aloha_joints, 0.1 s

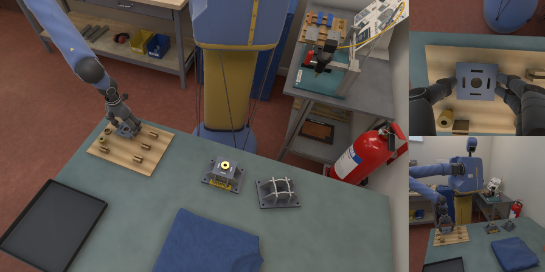R joints 89 83 -120 127 -64 -18 60, 433 -506 38, 0 1 -100, 34 94 1, 78, tips 0 -52 176, 15 48 178, -15 49 178. Torso joints 837. Camera 1109 -110 941, -58 -2 -81, -4 100 0
[1.550, 1.453, -2.093, 2.220, -1.116, -0.321, 1.042, 0.51, 0.000, -0.052, 0.176, 0.015, 0.048, 0.178, -0.015, 0.049, 0.178, 0.837]

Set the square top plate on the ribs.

[1.555, 1.457, -2.087, 2.227, -1.128, -0.317, 1.048, 0.41, 0.000, -0.021, 0.170, 0.015, 0.023, 0.174, -0.015, 0.024, 0.174, 0.837]
